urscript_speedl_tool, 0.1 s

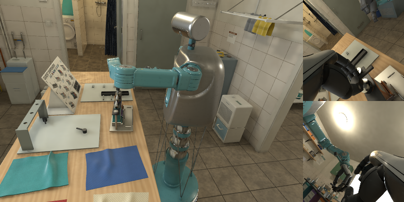R -20 536 1282, -51 37 -78, -21 -93 -31, 22, tips 17 21 106, 17 73 108, 6 44 74. L -175 550 1116, 0 100 0, 8 0 -100, 16, tips 15 -31 124, 23 -61 125, 7 -63 124. Base. Camera 740, 4 49 87, 100 -8 0

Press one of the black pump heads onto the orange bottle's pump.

speedl(in_tool([0.000, 0.000, 0.000, 0.00, 0.00, 0.00]), a=5) # right
rq_move(196) # right
set_thumb([0.000, 0.000, 0.000]) # right
set_index([0.000, 0.000, 0.000]) # right
set_middle([0.000, 0.000, 0.000]) # right
speedl(in_tool([0.000, -0.003, 0.013, 0.00, 0.00, 0.00]), a=5) # left
rq_move(253) # left
set_thumb([0.000, 0.000, 0.000]) # left
set_index([0.000, 0.000, 0.000]) # left
set_middle([0.000, 0.000, 0.000]) # left
set_base([0.000, 0.000, 0.00])
